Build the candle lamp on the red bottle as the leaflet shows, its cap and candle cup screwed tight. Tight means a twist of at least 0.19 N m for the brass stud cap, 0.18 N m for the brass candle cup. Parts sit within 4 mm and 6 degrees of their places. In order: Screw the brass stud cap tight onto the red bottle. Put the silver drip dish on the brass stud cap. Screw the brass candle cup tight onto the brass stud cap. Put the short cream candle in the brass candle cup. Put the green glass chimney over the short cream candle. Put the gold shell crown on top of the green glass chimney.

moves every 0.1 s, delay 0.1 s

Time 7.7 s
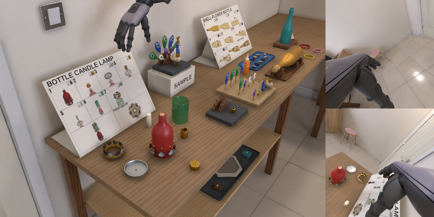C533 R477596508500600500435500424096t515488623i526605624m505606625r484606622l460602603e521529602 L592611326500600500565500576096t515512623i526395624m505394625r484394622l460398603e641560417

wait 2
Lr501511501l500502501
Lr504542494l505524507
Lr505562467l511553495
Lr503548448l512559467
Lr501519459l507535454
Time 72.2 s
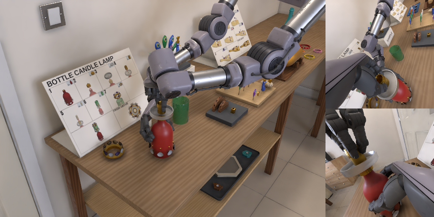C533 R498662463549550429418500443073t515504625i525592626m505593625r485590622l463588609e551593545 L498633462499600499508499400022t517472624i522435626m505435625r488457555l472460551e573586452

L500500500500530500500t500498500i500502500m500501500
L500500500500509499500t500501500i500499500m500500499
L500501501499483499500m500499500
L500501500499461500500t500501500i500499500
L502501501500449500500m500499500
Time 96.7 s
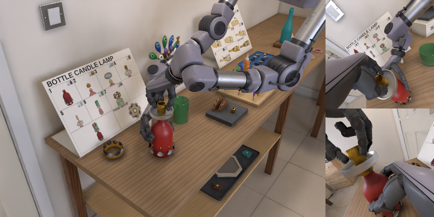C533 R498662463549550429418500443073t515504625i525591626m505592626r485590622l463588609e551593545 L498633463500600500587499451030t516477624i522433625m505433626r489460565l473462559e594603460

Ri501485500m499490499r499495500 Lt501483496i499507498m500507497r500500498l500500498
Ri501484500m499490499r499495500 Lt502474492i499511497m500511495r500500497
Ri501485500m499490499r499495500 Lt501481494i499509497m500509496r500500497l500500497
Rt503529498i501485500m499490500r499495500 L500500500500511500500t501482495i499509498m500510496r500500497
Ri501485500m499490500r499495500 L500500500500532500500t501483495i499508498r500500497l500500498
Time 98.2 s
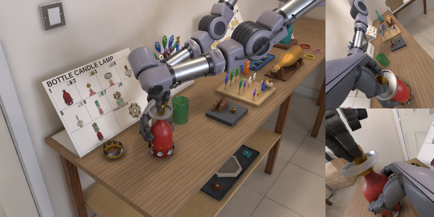C533 R497662463549550429418500443073t516504625i525591626m505592625r485590622l463588609e551593545 L498633463499600500464500407022t516473624i522436625m505435625r488458557l472461552e563573452

Rt502529498i501485501m499490500r498495500 L500501500500452500500t499500500i500499500m500499500
Ri501485501m499490500r498495500 L502501501500445500500t499501500m500499500
Ri501484500m499490500r499495500 L501501501500445500500t500504500i500496500m500496500
Ri501484500m499490499r499495500 L501501501501445500500t500505500i501494500m500495500r500501503l500501503
Ri501484500m499490499r498495500 L500501500501444500500t499496500i500502500m500503500r500501509l501502507
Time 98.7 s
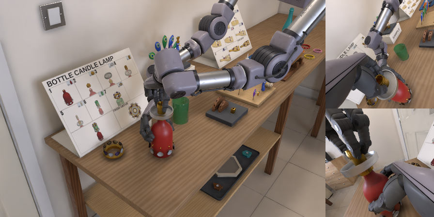C533 R498662463549550428418500443073t515504625i525591626m505592625r485590622l463588609e551593545 L498633463500600499541499409028t516476624i522433625m505433625r488459558l472461553e582594454

Ri501485500m499490499r498495500 L500500500500446501500i500504500r500500508
Ri501485500m499490500r498495500 L500500501500454501500
Ri501485500m499490500r498495500 L500500501500476501500t501495499m500502499
Ri501484500m499490499r498495501 L500500500499503500500t502487496i500505498m500506497r500500497l500500498
Ri501484500m499490499r498495501 L500500499499530500500t502483495i499507498m500508497
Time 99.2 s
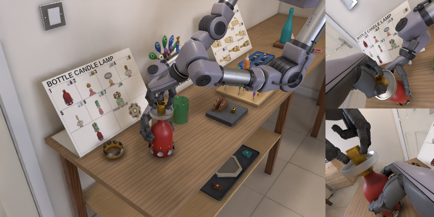C533 R498662463549550428418500443073t515504625i525592626m505593626r485590622l463588609e551593545 L498633463500600500595500469024t515473624i522434625m505434626r489460566l473463560e597605463

Ri501484500m499490499r498495500 L500500499500548500500t500490497i500504499m500505498r500500497l500500497
Ri501484500m499490499r498496500 L500500498500554500500t500490497m500506498r500500497
Ri501485500m499490499r498496500 L499500499500554500500t500488497i500504499l500500498
Ri501485500m499490500r498495500 L499500499500555500500t500486496m500507497r500500497l500500498
Ri501484500m499490500r498495500 L499500499500555499500i500505499r500499497l500500498
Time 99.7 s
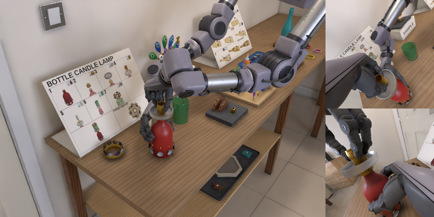C533 R498662463549550429418500443073t515504625i525591626m505593625r485590622l463588609e551593545 L499634463499600499544500410022t516471624i522436625m505434625r489460561l473463556e583595454

Ri501484500m499490499r498495500 L499500500500553499500t499486496l500500498
Ri501484500m499490499r498495500 L499499501500546500500t499490497i500504499m500505498r500500499
Ri501484500m499490499r498495500 L499499501500526500500t500497500i500501500m500502500r500501501l500500501
Ri501485500m499490499r498495500 L500500501500502499500t500501500i500499500m500500501
Ri501485500m499490499r498495500 L500500501499476499500m500499500
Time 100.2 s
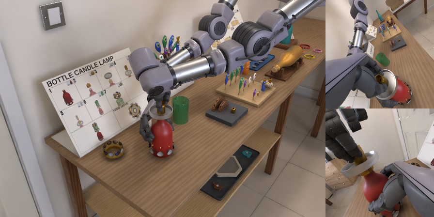C533 R497662463549550429418500443073t515504625i525591626m505592625r485590622l463588609e551593545 L498633462499600500464500407022t516472624i522435625m505434625r488459559l473463554e562573452

Ri501485500m499490499r498495500 L500501501499457500500t500500499i500499500
Ri501485501m499490500r498495501 L502501501500448500500t500500499i500499500m500499500
Ri501485501m499490500r498495501 L502500501501445500500t500502500i500497500m500496500
Ri501485500m499490500r498495500 L501500501501445501500t500503501i500497500
Ri501484500m499490500r498496500 L500501501500445501500t499501501i500501500m500502500r500500507l500500505
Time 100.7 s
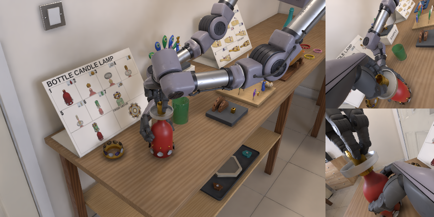C533 R498662463549550429418500443073t515504625i525591626m505593625r485590622l463588609e551593545 L498633463500600499536499407027t516474623i522432625m505432625r489460559l473463555e580593453

Ri501484500m499490500r498496500 L500501501500445500500t499496500i500504500
Ri501485500m499490499r498495500 L500500501500449501500t499495500m500504500
Ri501485500m499490499r498495500 L500500500500469501500t500497500i500501500m500501500r500500501
Ri501485500m499490499r498495500 L500500500500495501500t501489497i500504499m500505498r500500498l500499498
Ri501484500m499489499r498495500 L500500499499523500500t502482494i499508497m500509496r500500497l500500497
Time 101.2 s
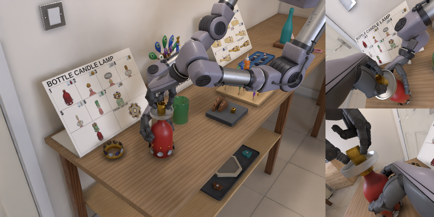C533 R498662463549550428417500443073t515504625i525592626m505593625r485590622l463588609e551593545 L499633463500600500595500468025t515473624i522434625m505433625r489460566l473463560e597605463

Ri501484500m499490499r498495500 L500500499499544500500t501487497i500505499m500506498r500500497
Ri501484500m499490499r498495500 L499500498500553500500m500507498r500500497l500500498
Ri501484500m499490499r498495501 L499500499500555500500t500487497i500505499r500500497l500500498
Ri501485500m499490500r498495501 L499500499500555500500t500486495i500506498r500500497l500500498
Ri501485500m499490500r498495500 L499500500500555499500t499486496r500500497l500500498
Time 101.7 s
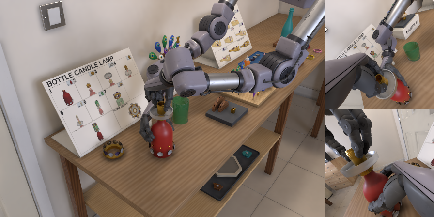C533 R498662463549550428418500443073t515504625i525591626m505592625r485590622l463588609e551593545 L499633463499600499549499413022t516471624i522435625m505434625r489460561l473462556e584596454

Ri501484500m499490499r498496500 L499500500500553499500t499488497i500504499m500506498r500499497l500499498
Ri501484500m499490499r498496500 L499500501500549499500t499490497m500505498
Ri501484500m499490499r498495500 L500500501500532499500t500496499i500501500m500502499r500500501l500501500
Ri501485501m499490500r498495500 L500499501500510500500t501500500i500500499m500499500r500501502l500501501
Ri501485501m499490500r498495500 L501500501500483500500t501500500i500499500
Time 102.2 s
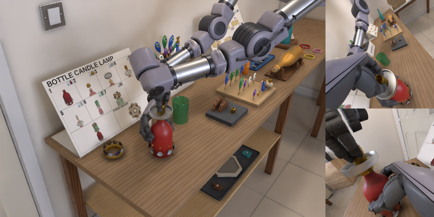C533 R497662463549550429418500443073t515504625i525591626m505592625r485590622l463588609e551593545 L498633462499600500465500406022t516472624i522435625m505434625r488459558l473462554e563573452

Ri501485500m499490500r498495500 L500501501500461500500t499500500m500499500
Ri501484500m499490500r498495500 L501501501500449500500t499500499i500499500m500499500
Ri501485500m499490500r498495500 L501500501500446500500t500501499i500498500m500497500
Ri501485500m499490499r498495500 L501500501501445500500t500503500i500496500m500496500
Ri501485500m499490499r498495500 L501501501501446501500t499502501i500498501m500500501r500500505l500500504
